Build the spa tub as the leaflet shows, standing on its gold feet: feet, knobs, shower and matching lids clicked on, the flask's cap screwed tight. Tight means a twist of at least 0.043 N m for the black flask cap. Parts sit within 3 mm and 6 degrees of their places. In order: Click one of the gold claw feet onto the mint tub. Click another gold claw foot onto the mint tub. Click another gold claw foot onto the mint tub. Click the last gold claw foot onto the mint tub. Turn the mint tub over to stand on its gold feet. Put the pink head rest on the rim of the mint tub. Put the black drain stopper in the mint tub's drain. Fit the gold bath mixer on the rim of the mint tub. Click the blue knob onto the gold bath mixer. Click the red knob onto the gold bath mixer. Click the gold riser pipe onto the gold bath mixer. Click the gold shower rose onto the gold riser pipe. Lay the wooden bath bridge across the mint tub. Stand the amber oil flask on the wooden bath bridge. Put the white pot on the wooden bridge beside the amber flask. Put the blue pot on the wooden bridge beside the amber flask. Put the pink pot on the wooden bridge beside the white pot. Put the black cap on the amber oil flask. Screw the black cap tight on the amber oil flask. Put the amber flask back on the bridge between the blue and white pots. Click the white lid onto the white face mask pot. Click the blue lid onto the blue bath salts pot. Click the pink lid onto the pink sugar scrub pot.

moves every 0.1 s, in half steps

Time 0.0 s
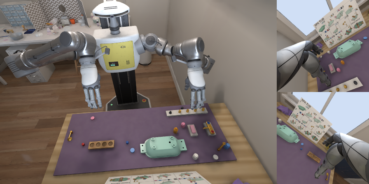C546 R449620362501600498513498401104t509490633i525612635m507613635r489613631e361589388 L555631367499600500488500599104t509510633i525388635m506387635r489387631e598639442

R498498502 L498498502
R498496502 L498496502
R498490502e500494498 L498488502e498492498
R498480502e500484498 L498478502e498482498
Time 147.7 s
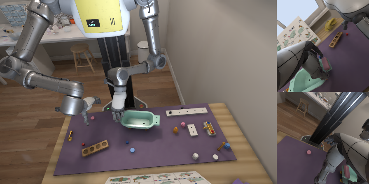C546 R423666370499600502513498599104t507478627i525624628m506625628r489625625e351594386 L464665367500600500511500599042t512489634i517410635m507453580r489456571e523637456

L500474502
L500482502
hold
hold
hold
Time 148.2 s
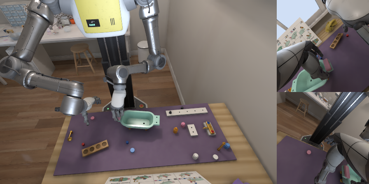C546 R423666370499600502513498599104t507478627i525624628m506625628r489625625e351594386 L463662367500600500511500599042t512489634i517410635m507453580r489456571e523637455

L504492502500504500500t500499500i499503500
L508486503502510500500t501495500i500507500
L522482506500516500500t501492500i499510500
L537480509500520502500t501491500i500511500
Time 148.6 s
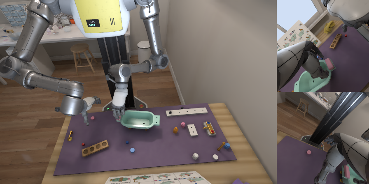C546 R423666370499600502513498599104t507478627i525624628m506625628r489625625e351594386 L466659367500600500520500598032t513484634i516418636m507453580r489456571e527636454

L563480515500526502500t501492500i500511500e590474503
L583482519500532502500t501493500i500506500e613460511
L596488524500534502500t501492500i500504500e625448522
L602496526500534502500t499501500i500504499e628436530
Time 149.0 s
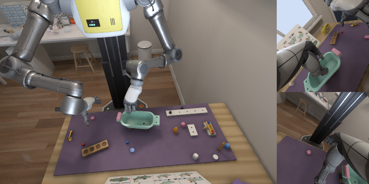C546 R423666370499600502513498599104t507478627i525624628m506625628r489625625e351594386 L484656371499600500542501591019t514475634i516426636m507453580r489456571e549628457

L606502527500532502500t500497499i501509498m500500498r500500498e626422534
L606506525500532502500t500499500i500501500m500499500r501500500
L606510525500532502500t500499500m500500501
L606516525500532502500t500496500i500501500m500500501r500500501
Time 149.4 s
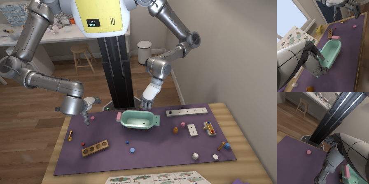C546 R423666370499600502513498599104t507478627i525624628m506625628r489625625e351594386 L507658376499600499563501578017t515474634i517428635m507453580r490456571e575610465

L606520525500532500500t500499500i500499500m500500501
L606524525500532500500i499500500
L602528524500534502500t500499500i499497500
L599534522500534502500
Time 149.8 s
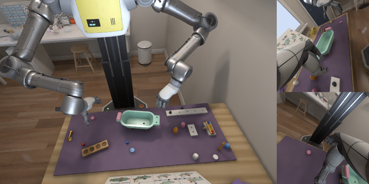C546 R423666370499600502513498599104t507478627i525624628m506625628r489625625e351594386 L529664381498600499580502559016t515472634i516428635m507453580r489456571e592585466

L585540519500532502500i500499500e529424462
L567544515500528500500
L539538509500524500500
L518532505500518500500
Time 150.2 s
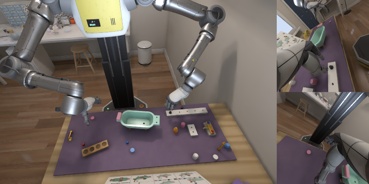C546 R423666370499600502513498599104t507478627i525624628m506625628r489625625e351594386 L541673384497600499590503543015t515472634i516428635m507453580r489456571e596575460

L506524504502510500500
L502516504
L498510502
hold
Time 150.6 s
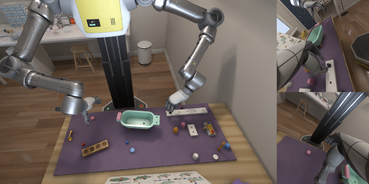C546 R423666370499600502513498599104t507478627i525624628m506625628r489625625e351594386 L541677384497600500592503540015t515471634i516428635m507453580r489456571e594577459

L498500502
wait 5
L496496502
hold
hold
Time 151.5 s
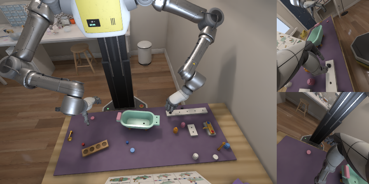C546 R423666370499600502513498599104t507478627i525624628m506625628r489625625e351594386 L541677384497600500592503540015t515471634i516428635m507453580r489456571e594577459

hold
L496512502498500500500
L494524504
L494526504
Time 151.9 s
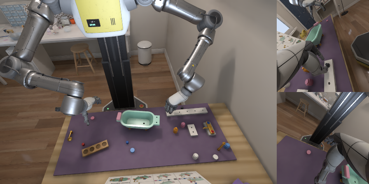C546 R423666370499600502513498599104t507478627i525624628m506625628r489625625e351594386 L541680384497600499592503540015t515471634i516428635m507453580r489456571e594580459

L496522502
L498516502
L498510502
L498506502
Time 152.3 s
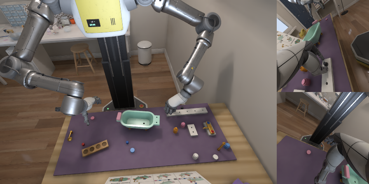C546 R423666370499600502513498599104t507478627i525624628m506625628r489625625e351594386 L540684384497600499592503540015t515471634i516428635m507453580r489456571e592583458

L498502502
L498500502
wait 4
Lt500498500i500503500
Lt501496500i500504500
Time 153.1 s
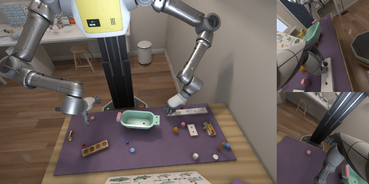C546 R423666370499600502513498599104t507478627i525624628m506625628r489625625e351594386 L540684384497600499592503540015t515471634i516428635m507453580r489456571e592583458

Li500504500
Lt500497500i500504500
Lt500497500i500504500
Li500504500
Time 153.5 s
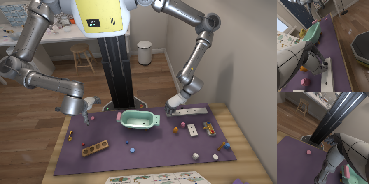C546 R423666370499600502513498599104t507478627i525624628m506625628r489625625e351594386 L540684384497600499592503540008t516467634i517433635m507453580r489456571e592583458

Lt501497500i501505500
Lt501497500i501505500
Li501505500
Lt500497500i500505500
